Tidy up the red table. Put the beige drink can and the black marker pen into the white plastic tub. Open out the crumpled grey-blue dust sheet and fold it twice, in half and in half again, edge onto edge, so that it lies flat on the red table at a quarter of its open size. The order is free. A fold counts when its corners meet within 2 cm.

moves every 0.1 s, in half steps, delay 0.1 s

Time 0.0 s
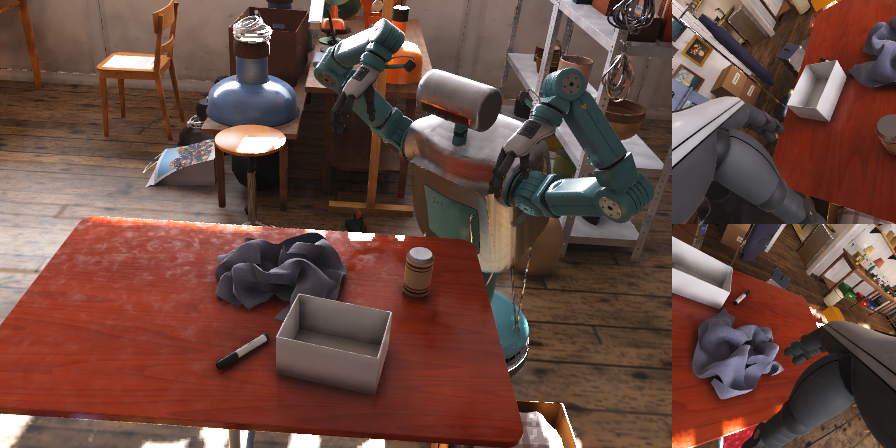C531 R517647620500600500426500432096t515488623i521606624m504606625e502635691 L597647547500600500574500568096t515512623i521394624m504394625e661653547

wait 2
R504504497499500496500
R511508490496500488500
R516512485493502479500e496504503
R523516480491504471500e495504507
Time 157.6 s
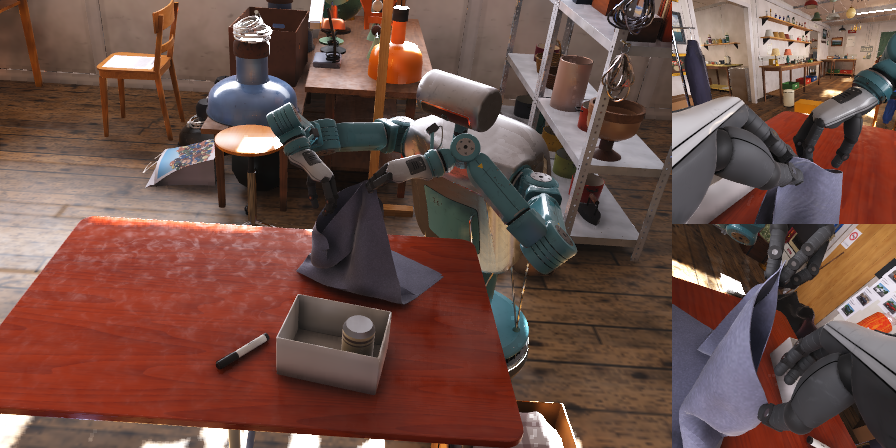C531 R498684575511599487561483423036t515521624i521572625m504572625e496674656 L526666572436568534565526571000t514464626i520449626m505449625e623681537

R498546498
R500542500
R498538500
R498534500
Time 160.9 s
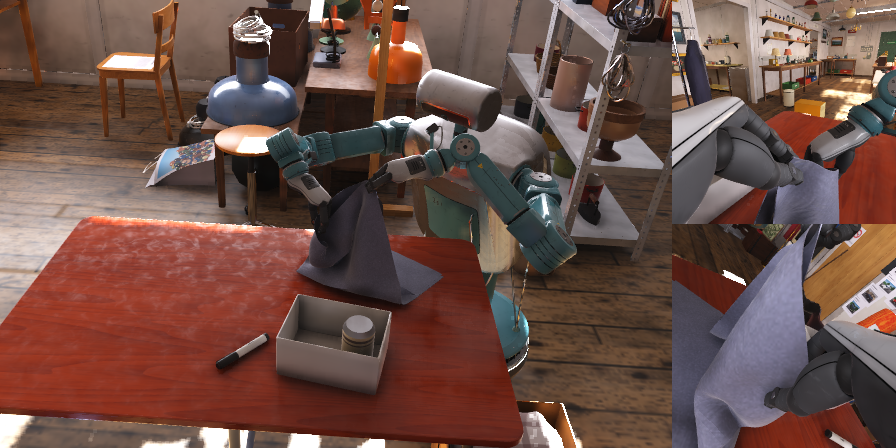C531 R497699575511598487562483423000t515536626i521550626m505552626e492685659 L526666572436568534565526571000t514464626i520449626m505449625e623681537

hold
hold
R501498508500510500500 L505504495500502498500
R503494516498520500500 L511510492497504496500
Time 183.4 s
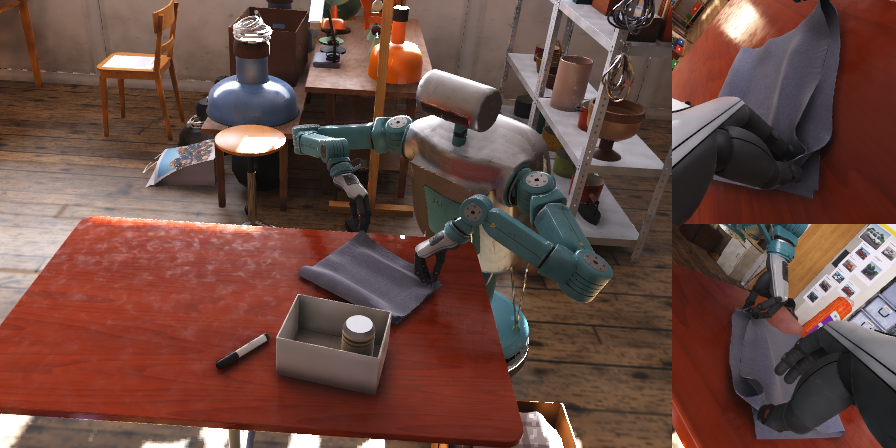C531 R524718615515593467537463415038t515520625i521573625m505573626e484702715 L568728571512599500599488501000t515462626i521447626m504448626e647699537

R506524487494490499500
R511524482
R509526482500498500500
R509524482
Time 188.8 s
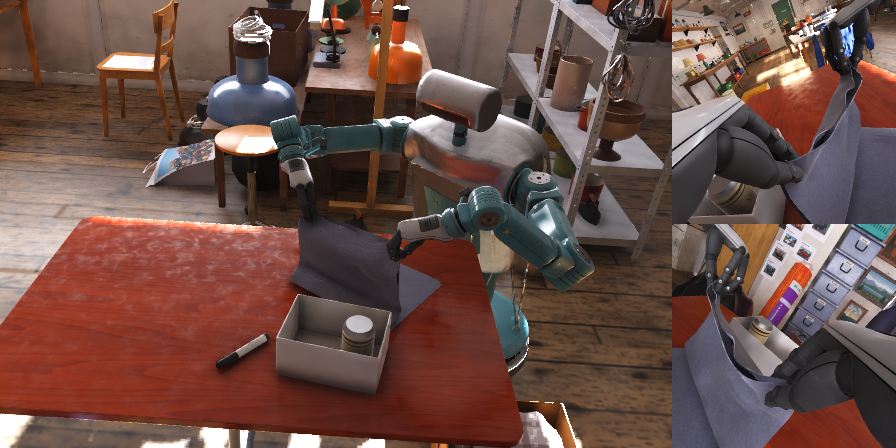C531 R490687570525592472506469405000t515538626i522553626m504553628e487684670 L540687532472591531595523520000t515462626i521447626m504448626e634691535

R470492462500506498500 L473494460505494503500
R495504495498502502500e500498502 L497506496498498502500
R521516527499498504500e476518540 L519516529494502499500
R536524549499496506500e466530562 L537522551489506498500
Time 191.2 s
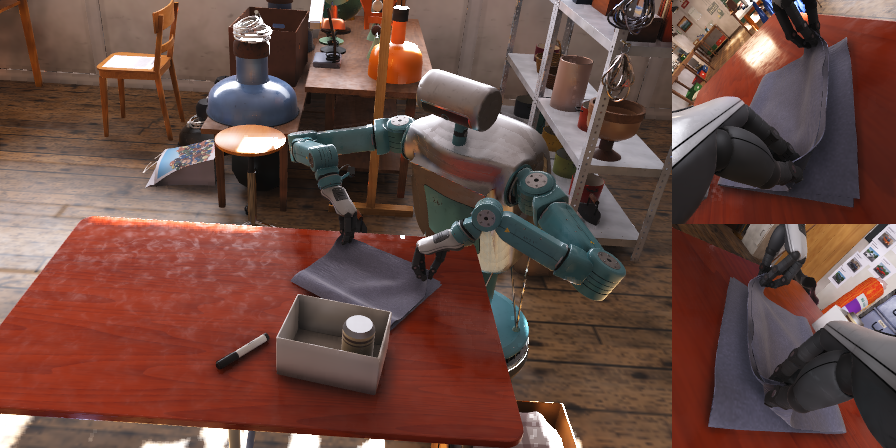C531 R515721601507598484541483411000t515538626i522553626m504553628e482699696 L564721564495600504600505498000t515462626i521447626m504448626e655698538

hold
R503502504502500502500 L503502504499500496500
R508506509509498505500 L508506511497498492500
R510508515513496506500 L513510516496498490500
R513510518515494508500 L513512520496498488500
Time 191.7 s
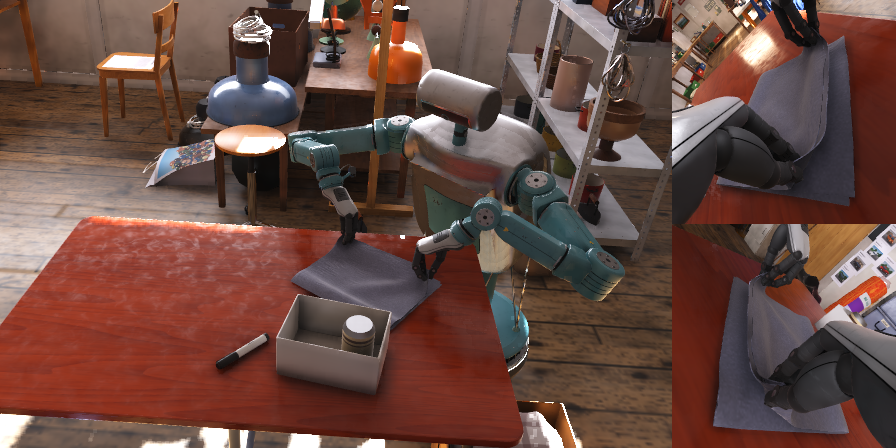C531 R516722602506599487542485411000t515537626i522553626m504553628e482699695 L565722565497600503600503498000t515462626i521447626m504448626e654698538

R513514518515494508500 L513514520496496488500
R511516516515496508500 L513516516496496488500
R508516513513496508500 L510516513498498490500
R506516509511496506500 L508516509499498492500
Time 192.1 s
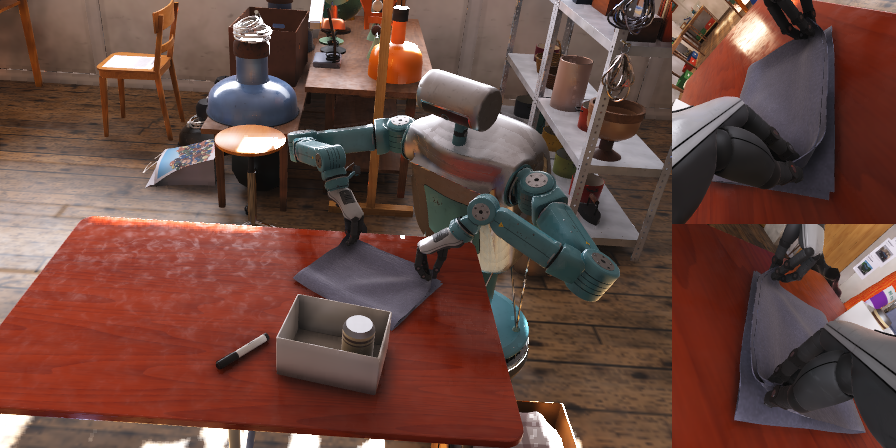C531 R519725606501600497546497411001t515537626i522553626m504553628e482697693 L568725569504600500600496501000t515462626i521447626m504448626e651699537

R503512506509498505500 L505514503499498492500
hold
hold
hold
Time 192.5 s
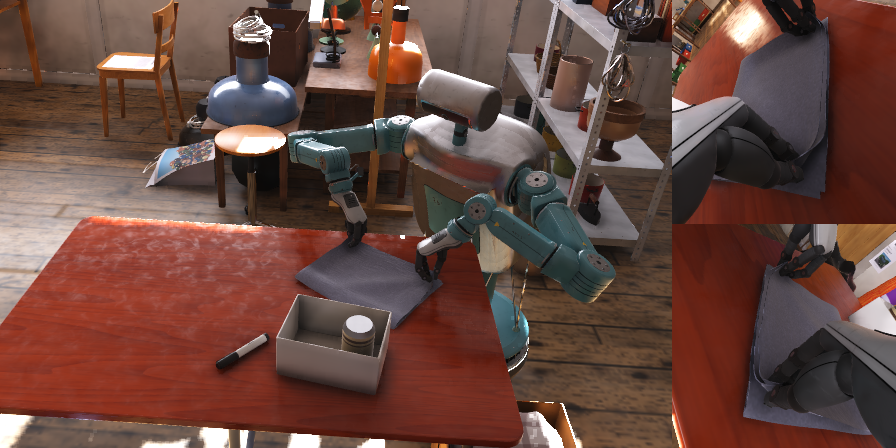C531 R520727608498600502548503412001t515537626i522553626m504553628e482697691 L568727571508600500600492502000t515462626i521447626m505448626e649699537

R498504500504500501500 L504508499
R498506500507500503500 L504510499
R498506502507502503500 L504510497
hold
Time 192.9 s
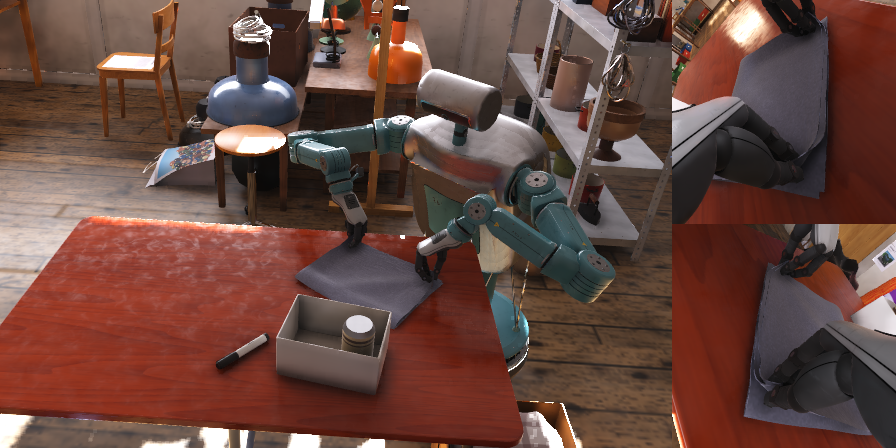C531 R520728608497600504549505413001t515537626i522553626m504553628e482697690 L568727571508600500600492502000t515462626i521447626m505448625e649700537

hold
R496502501
hold
Rt499499499
Rt500498499
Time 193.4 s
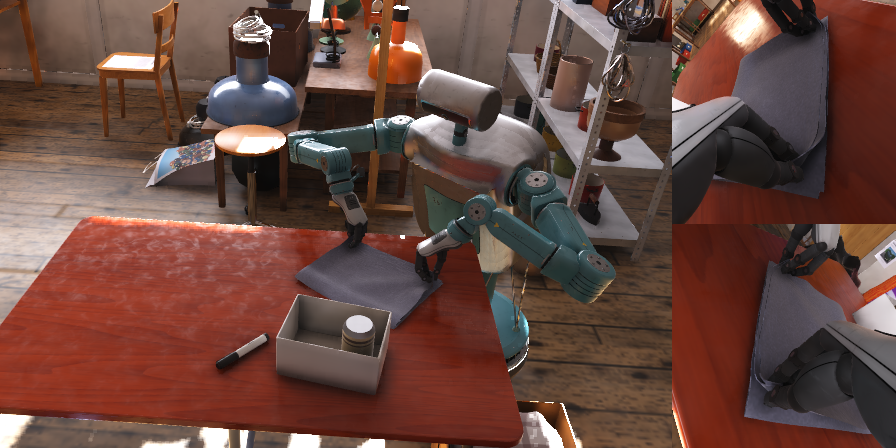C531 R520728608497600505548506412001t515537626i522553626m504553628e482697689 L568727571508600500600492502000t515462626i521447626m505449625e649700537

Rt499496500
Rt499494500
Rt498493500
Rt498493500
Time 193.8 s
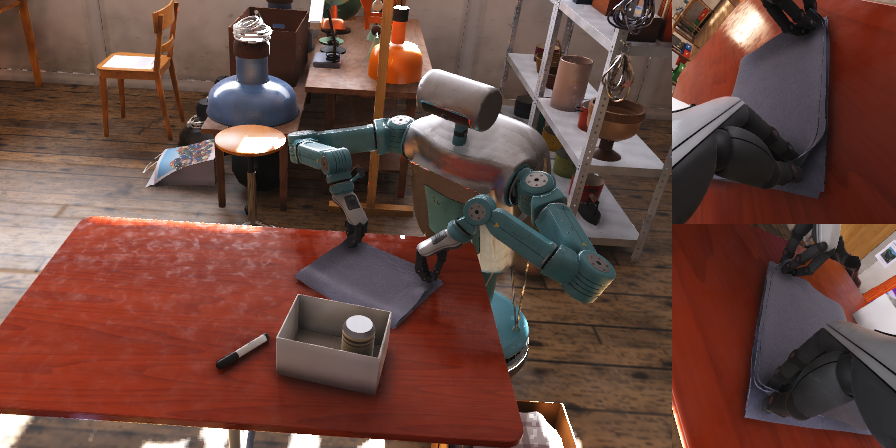C531 R520728608497600505548506412005t514530626i521549625m504551627e482697689 L568727571508600500600492502000t515462626i521447626m505449625e649700537

Rt498493500
Rt498492500
Rt498492500
Rt499493499
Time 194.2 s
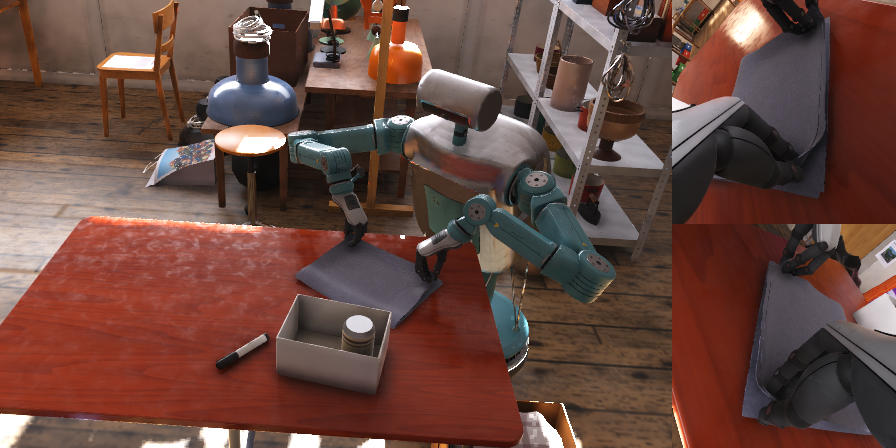C531 R520728608497600506548506412014t512519626i521546624m504548626e482697689 L568727571508600500600492502000t515462626i521447626m505449625e649700537

Rt499494499
Rt499494499
Rt499492499
hold
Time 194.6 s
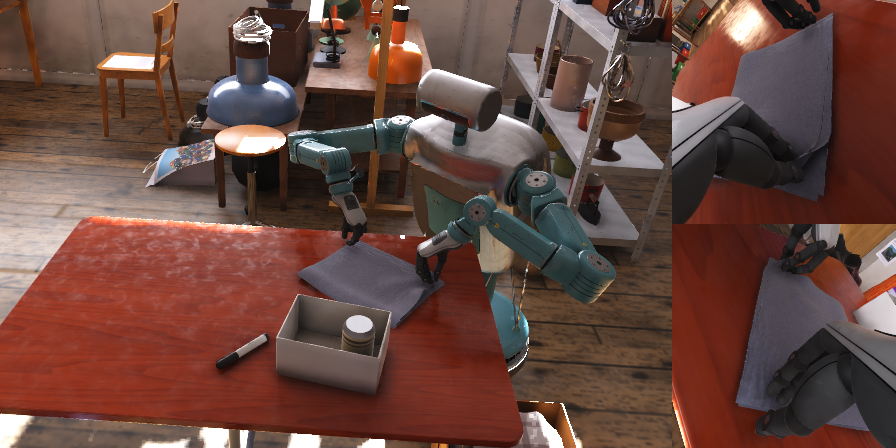C531 R520728608497600506548507412017t511511626i520543622m505543623e482697689 L569728570509600500600491502000t515462626i521448626m504449625e649700537

Lt500501500
Lt500502500
Lt499504500
Lt499503500
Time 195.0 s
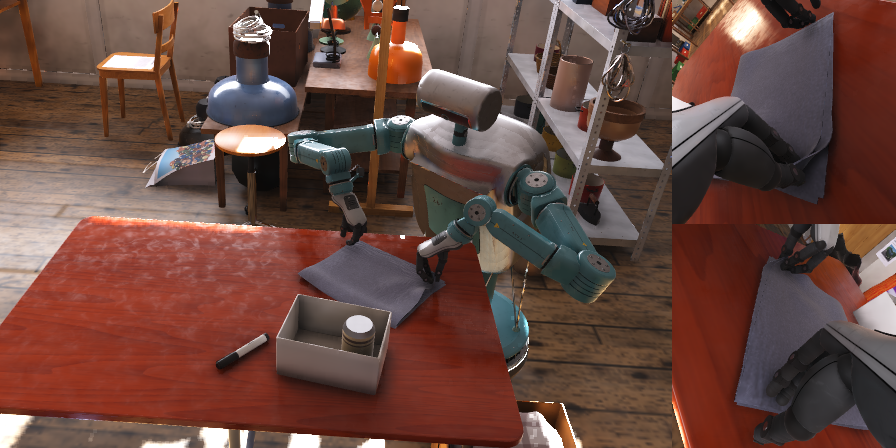C531 R520728608497600506548507412023t510505625i520542622m505543623e482697689 L569728570509600500600491502001t515467627i521451625m505451624e649700537

Lt499504500
Lt499504499
Lt499504499
Lt499505499
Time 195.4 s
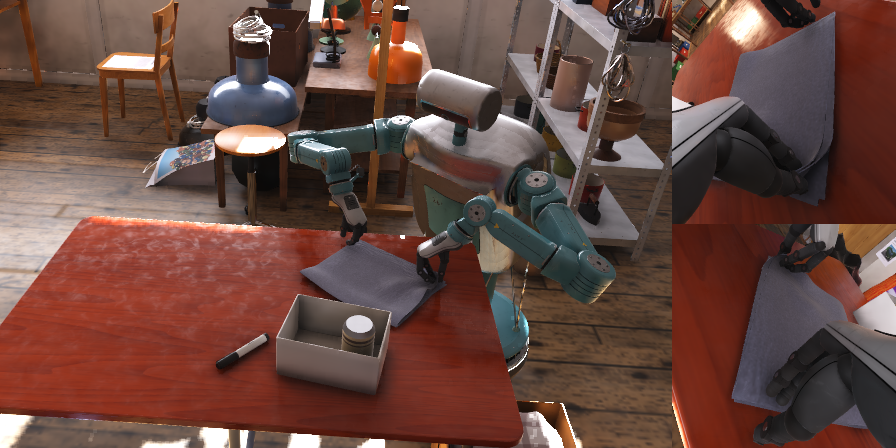C531 R520728608497600506548507412023t510505625i520542622m505543623e482696689 L569728570509600500600491502004t514474627i520458623m505454623e649700537

Lt498508500
Lt498509500
Lt498509499
Lt498508499
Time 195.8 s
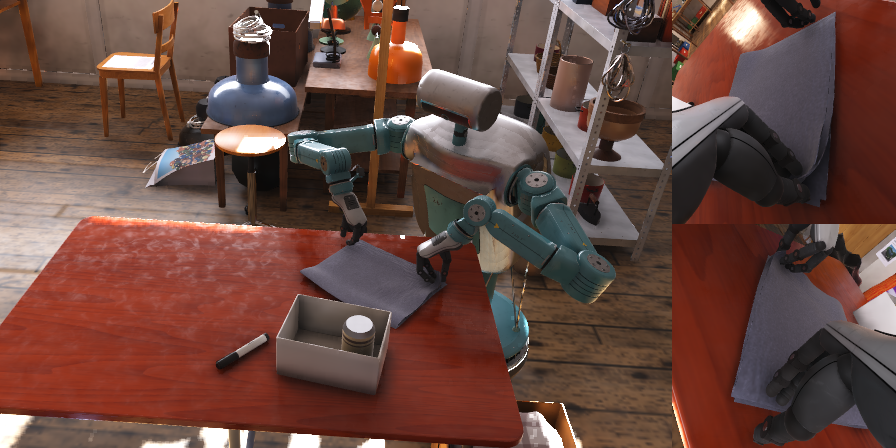C531 R520728608497600506548507412023t510505625i520542622m505543623e482696689 L569728570509600500600491502011t512483626i520461621m505454623e649700537

Lt499508499
Lt499508499
hold
hold
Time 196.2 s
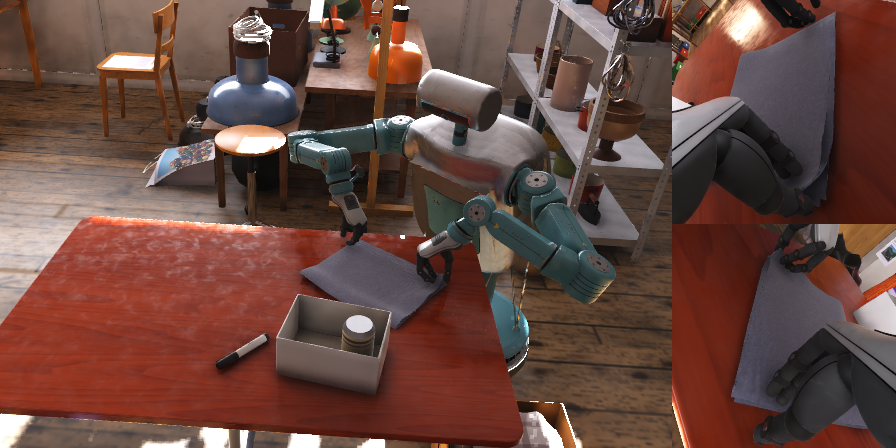C531 R520728608497600506548507412023t510505625i520542622m505543623e482696689 L569728570509600500600491502020t510493625i520461621m505454623e649700537

hold
hold
hold
hold
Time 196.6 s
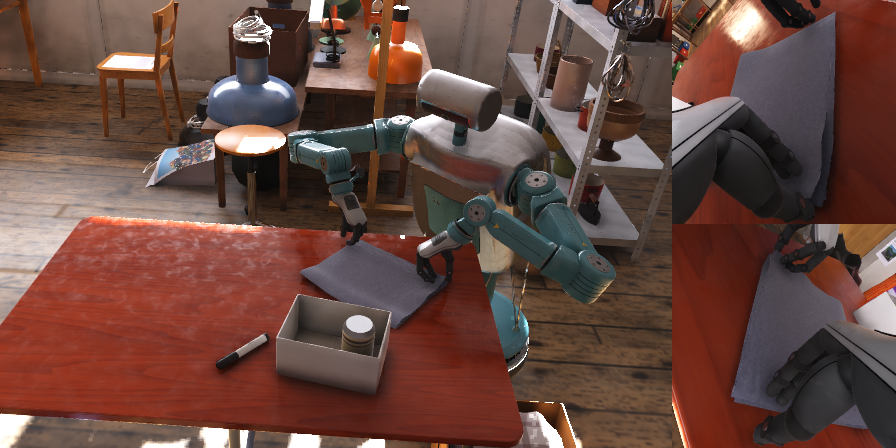C531 R520728608497600506548507412023t510505625i520542622m505543623e482696689 L569728570509600500600491502023t510496625i520461621m505454623e649700537

R500492500 L502494500
R500482500 L504486501
R500476500 L508478501502500498500
R500470500 L512472500501500496500e499478496
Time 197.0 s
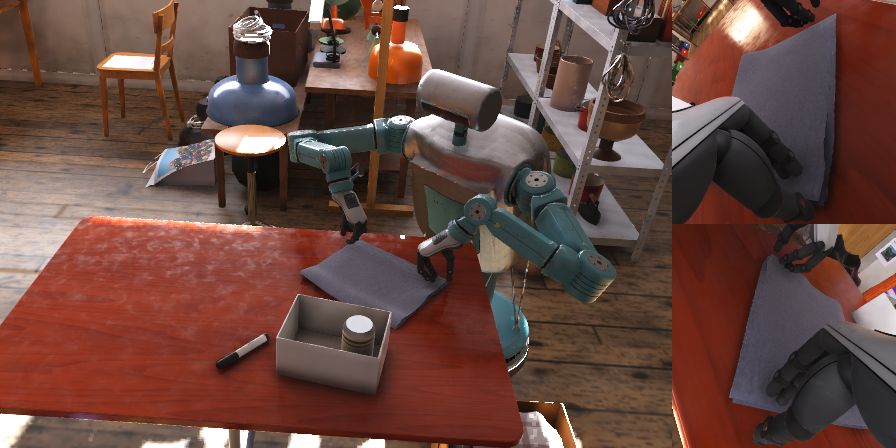C531 R520726608497600506548507412023t510505625i520542622m505543623e482696689 L569727570509600500600491502023t510496625i520461621m505454623e649699537

R498460498496502499500 L507460495
R498450498493504497500 L501448492
R496448499491504495500e499476508 L495444493
R496454499493504495500 L493452493
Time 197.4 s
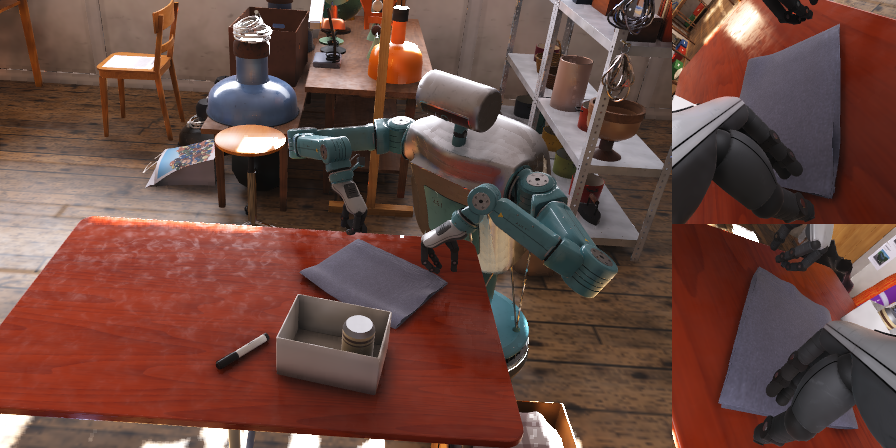C531 R519718608498600504546504412023t510505625i520542622m505543623e481693689 L571718570511599500599489502023t510496625i520461621m505454623e648695536

R498472498495502497500 L495472495
hold
hold
hold
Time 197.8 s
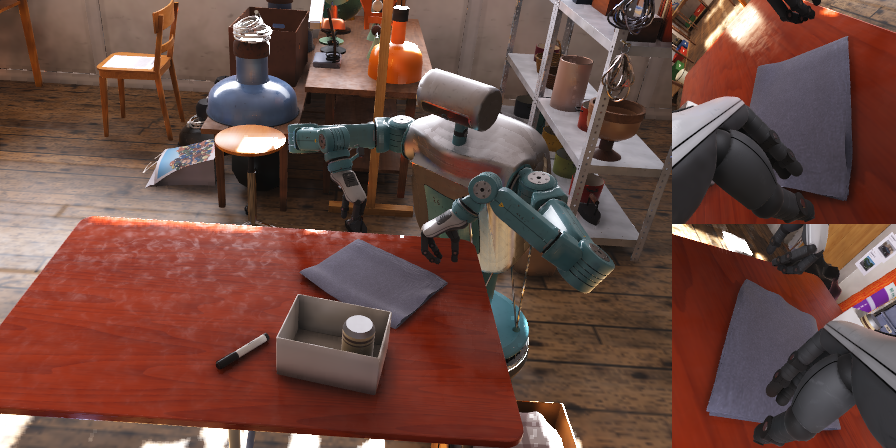C531 R519712607500600500545500411023t510505625i520542622m505543623e481690689 L570712568511599500599489502023t510496625i520461621m505454623e646692536

hold
R498512498e499542484 L498512498e485532496
R498528498e499584468 L498528498e473564494
R498538498e500598464 L498536498e468574491
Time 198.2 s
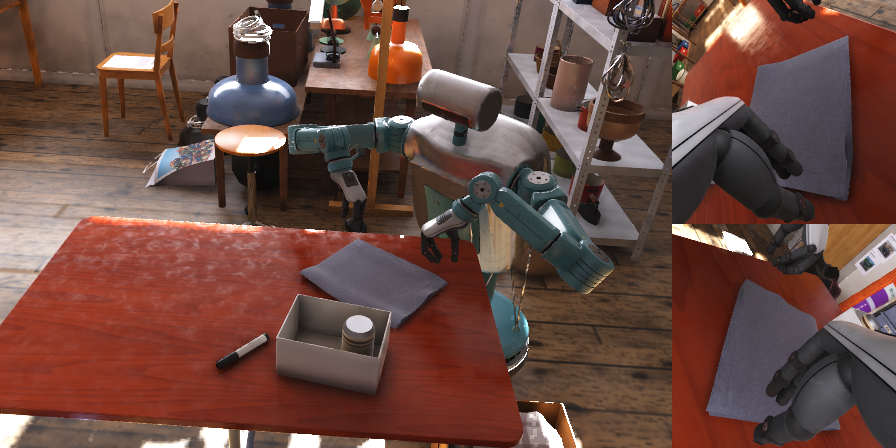C531 R519712607500600500545500411023t510505625i520542622m505543623e481693688 L570712569511599500599489502023t510496625i520461621m505454623e645694536

R500524500e503576467 L500524500e475556494
R503504504e506546475 L503506504e482532499
Re506518487 Le492512501
hold
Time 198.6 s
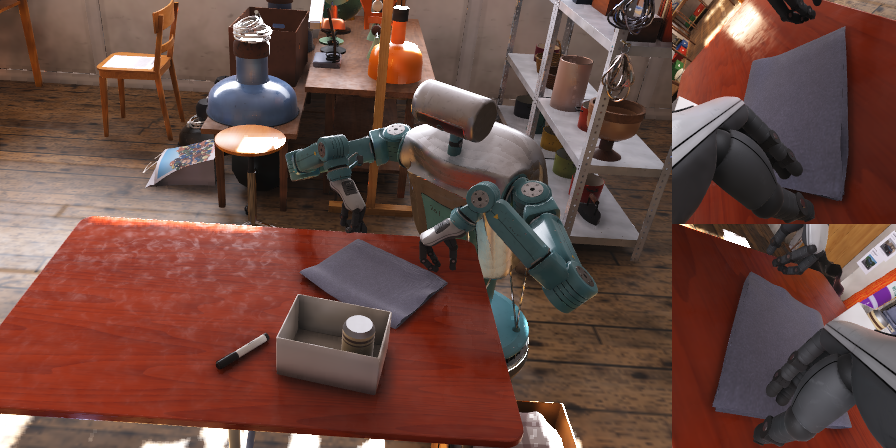C531 R519718607500600500545500411023t510505625i520542622m505543623e482709682 L569718568511599500599489502023t510496625i520461621m505454623e639706534

hold
hold
Rt503499500i500502500m500502500
Rt506499501i500503501m500504500
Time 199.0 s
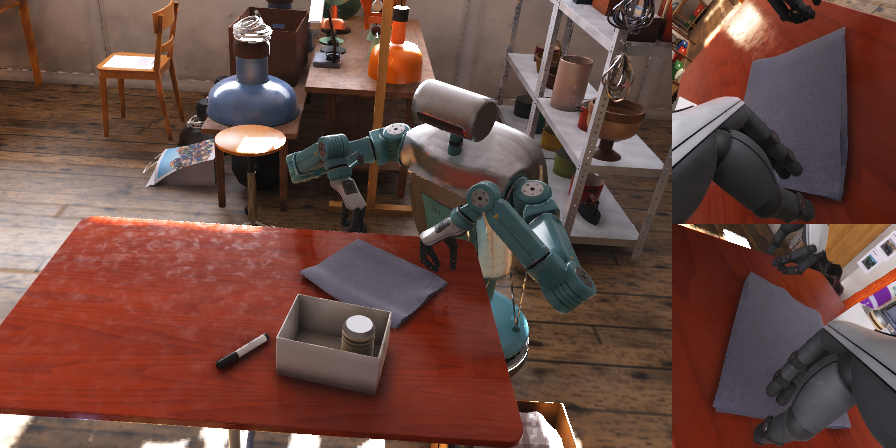C531 R519717607500600500545500411023t510505625i520542622m505543623e482710682 L569718569511599500599489502023t510496625i520461621m505454623e639706535

Rt505493500
Rt504488498i500506502m500504500
Rt504487498i500507503m500507504
Rt502489498i500507503m500507504
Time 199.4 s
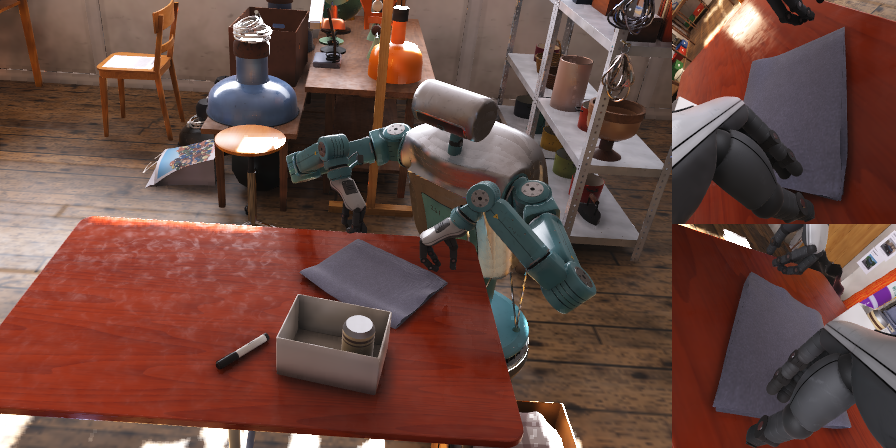C531 R519717607500600500545500411034t516498625i520546623m505547623e482710682 L569718569511599500599489502023t510496625i520461621m505454623e639706535

Rt500490497i500507502m500507503
Rt502490497i500507502m500507503
Rt502490496i500507502m500507503
Rt501491496i500507502m500507503
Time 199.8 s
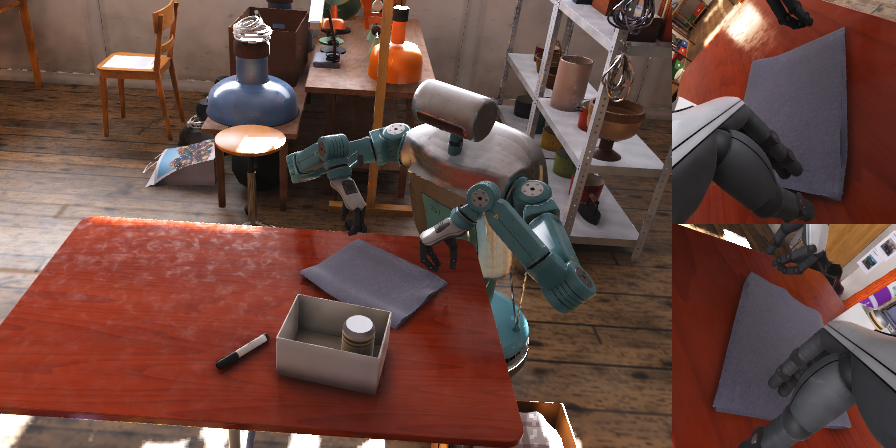C531 R519717607500600500545500411057t518484622i520556627m505556627e482710682 L569718569511599500599489502023t510496625i520461621m505454623e639706535

Rt503491496i500505501m500507503
Rt501492496m500508502
Rt503494497i500503501m500508502
Rt505494497m500508502
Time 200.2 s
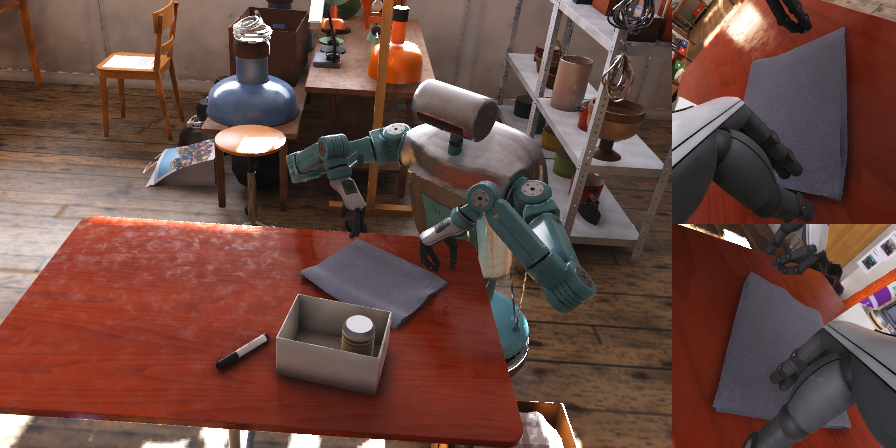C531 R519717607500600500545500411073t521476618i520562628m505565631e482710682 L569718569511599500599489502023t510496625i520461621m505454623e639706535

R493494493498504500500t506495496m500508501 L497492494500500502500t505477500i501480505m500485502
R477484482496512499500t506495496i500504500m500508501 L491478483501498504500t505483500i501467505m500479502
R460472468493520497500t503496497i500505500m500508501 L485464472499494506500t504492500i501468504m500477502
R449466458491524495500t501497498i500506501m500508501 L478454465499492508500t502502499i500479500m500483501
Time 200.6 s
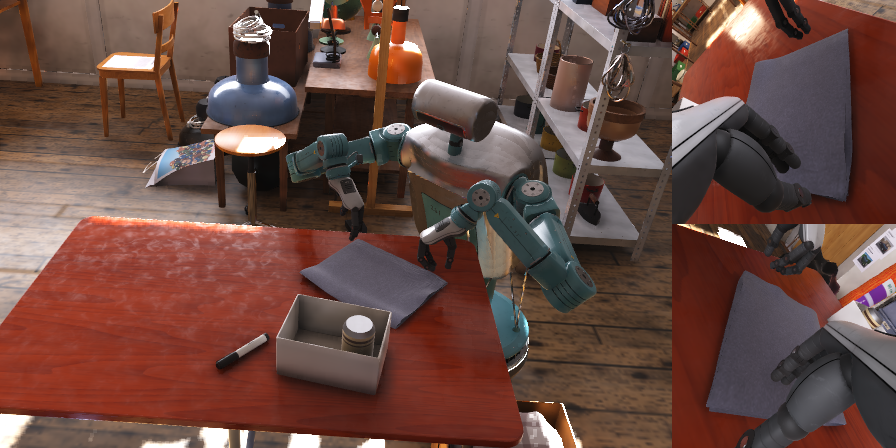C531 R517716605500600499542499409085t528471615i521566629m505576633e482709681 L569716567509600501600491502023t513481625i521445625m505442624e639705534

R445468446489528496500t501498499i500508501m500508501 L475452459500492510500m499489500
R443478438489530498500i501507500m500508500 L473458458500490510500i500496499
R444488432490530500500t502499499i500503500m500508500 L469466458497488509500t500501500
R445498426490530500500i500503500m500508500 L467476461497488507500m500499500
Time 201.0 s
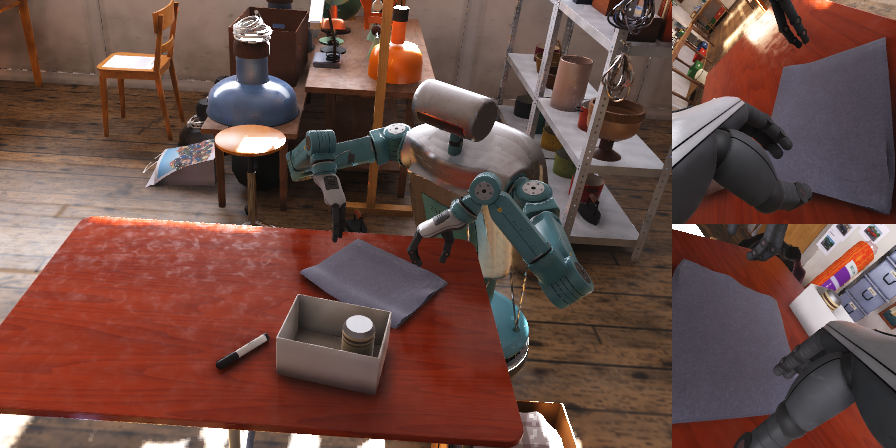C531 R505710595503600492523491403096t530468613i521575629m505586634e483706677 L563706559503600501600497508043t515482624i521424625m504424625e636702534

R449506423490530500500t502500500i500503500m500508500 L467480461499488506500
R451510421490530500500t502500500i500503500m500508499 L469482460499488508500
R451510421488530502500i500503500m500508499 L468484463497490509500
R453512423490530502500t504499499m500508499 L468486463497490507500
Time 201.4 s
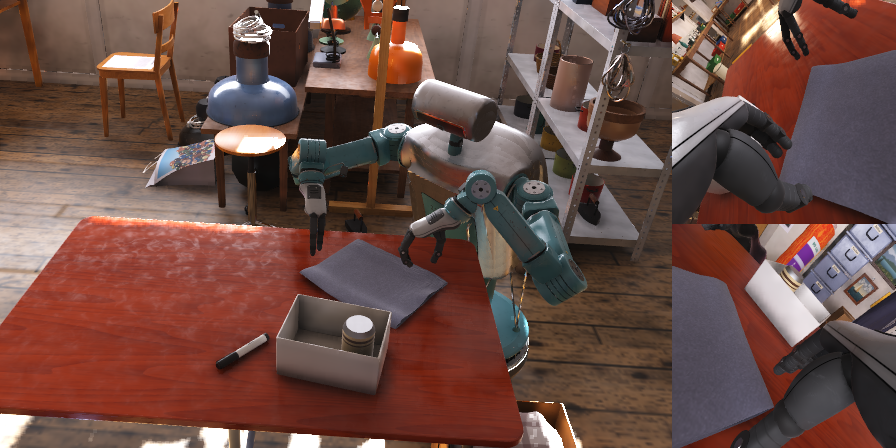C531 R494710578501599485502485401096t532468613i521576629m504596634e485705670 L556701551498600500599502517045t515483624i521423625m504423625e632700534

R458514426490528502500i500503500m500508498 L470488466499490506500
R462518429492524503500t504499499i501503500m500508498 L473490470499490506500
R467520432494520503500t506499498i501503500m500508498 L474492476499492504500
R471524436494516503500t506498498i500503500m500508498 L474496480498494502500
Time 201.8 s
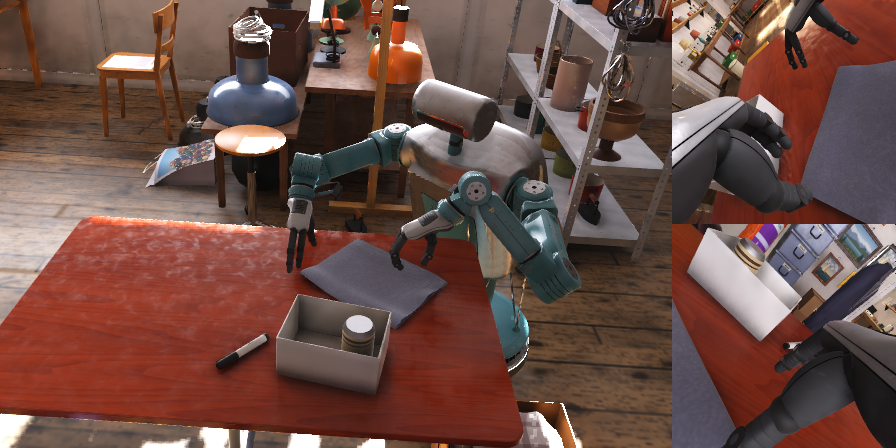C531 R484713563497598479482479404096t536469613i521580629m504606632e490704660 L550699543494600499597506524045t515483624i521423625m504423625e629699534

R476526439494514503500i500503500m500508498 L479498481498494502500
R480526440494512503500t503498498i500503500m500507498 L481500483
R483524446496512503500t504495496i500503500m500505498 L482500487498496502500
R484522454496510503500t505495495i500503499m500503498 L482500489
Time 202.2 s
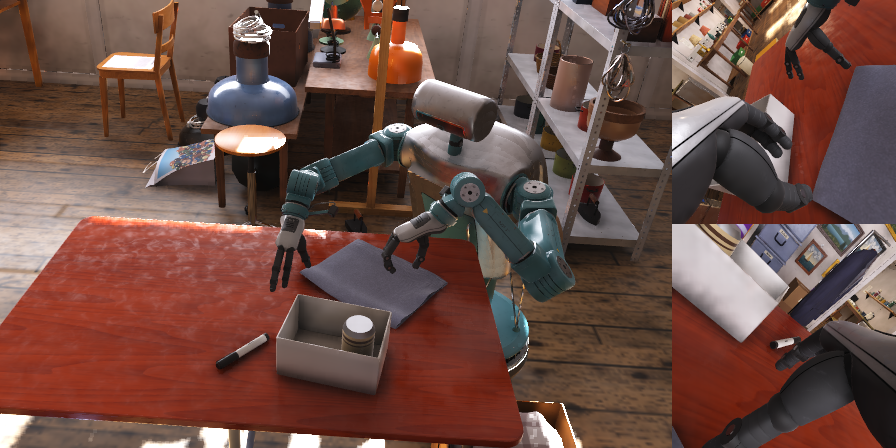C531 R479718550493597477472476407096t543473614i521583629m504617629e496703651 L545698539492600498596508528045t515483624i521423625m504423625e625699534

R491516467498506500500t505497496i500503499m500503498 L489500492
Rt504497497m500504498 L495500497500498500500
R499502496498502500500t502499499i500503500m500506497
Rt502499499m500506497
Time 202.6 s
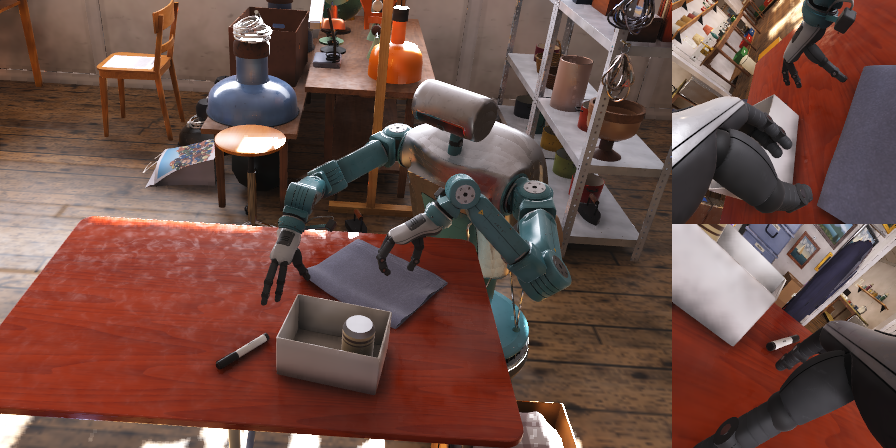C531 R476721543492597476468475409096t549469610i521583629m504621627e501701645 L542698538492600497595508530045t515483624i521423625m504423625e623699535

Rt504498497i500503500m500505497
Rt505498497i500503500m500504498
Rt510513502i501506499m500504497
Rt533551496i503531490m500509494
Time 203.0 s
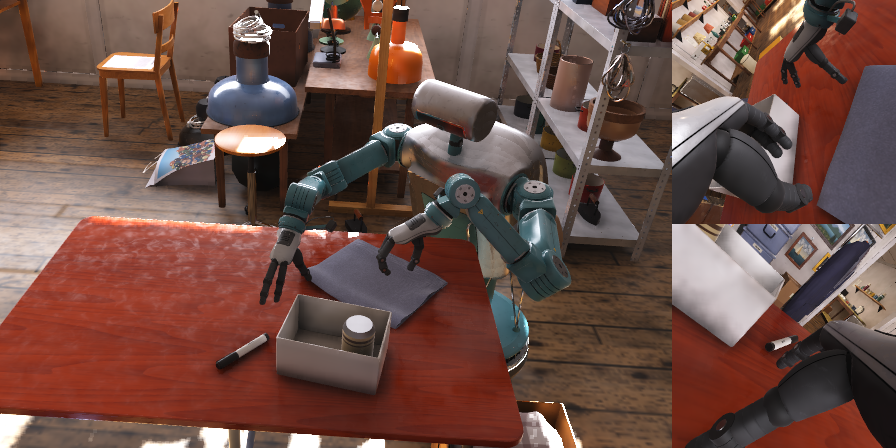C531 R476721543492597476467474409096t554469609i521586629m504627623e501701645 L542698538492600497595508530045t515483624i521423625m504423625e623699535

Rt532593481i504544480m500516488
Rt498614464i504544473m500519485
Rt475584470m500514488
Rt470542486m500509491
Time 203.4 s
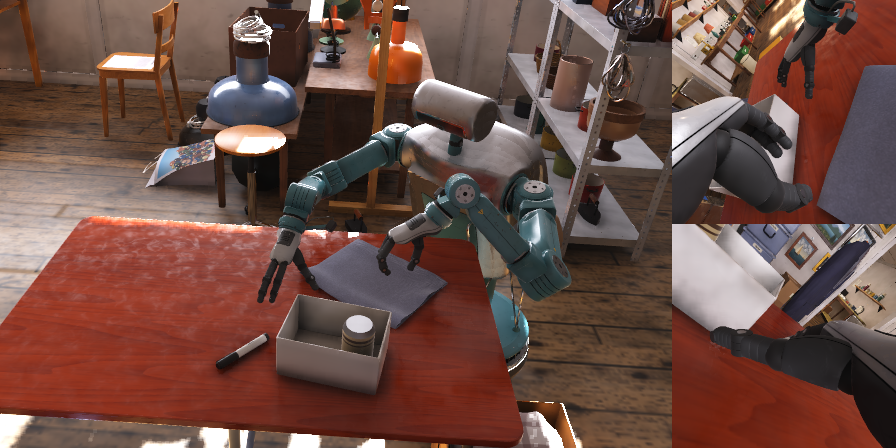C531 R476721543492597476467474409063t593558589i525629611m504644612e501701645 L542698538492600497595509530045t515483624i521423625m504423625e623699535

Rt483513497i501506493m500505494
Rt491505499
R500502498t491505499
R499512492498500500500t493503500
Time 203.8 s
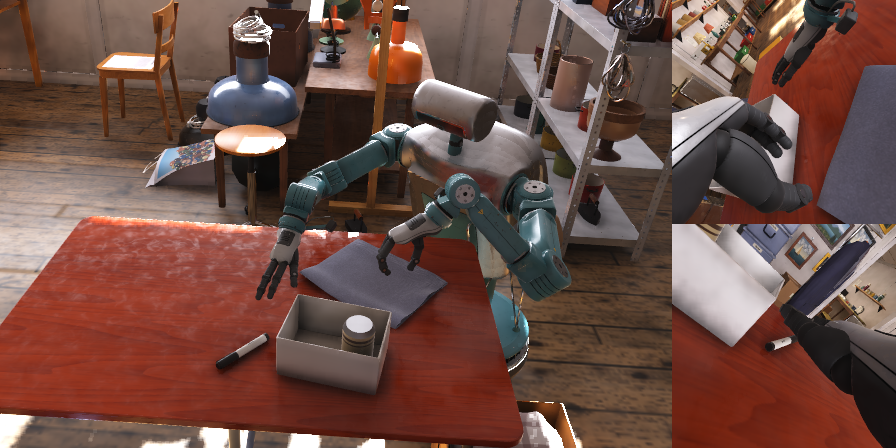C531 R476721543492597476468474409032t562601575i527643598m504653602e501701645 L542698538492600497595508530045t515483624i521423625m504423625e623699535

R497524484496500503500t496502500
R497534480496500503500
R498534478496502501500
R498534478494502501500t501500500
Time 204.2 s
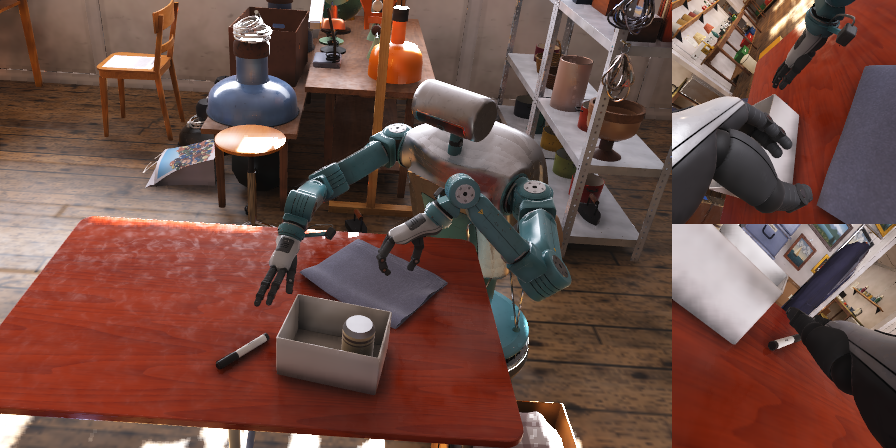C531 R476726540490596474468472409030t556604575i527643597m504653601e502703643 L542698538492600497595508530045t515483624i521423625m504423625e623699535

R499534480
R497534482496500503500t501500500e511500490
R497528482496502503500t499500500e509494490
R496516488e507494495
